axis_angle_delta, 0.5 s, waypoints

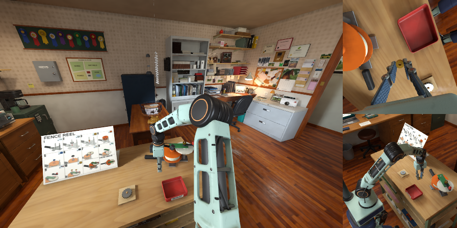R 523 -50 93, 0 0 -100, -95 32 0, 24. Camera 5 98 682, 84 -37 -39, -40 -92 0

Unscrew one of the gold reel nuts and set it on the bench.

position: -0.2 0.1 -5.7; rotation: 0.01 0.01 -1.00 5.4; gripper: 1.4
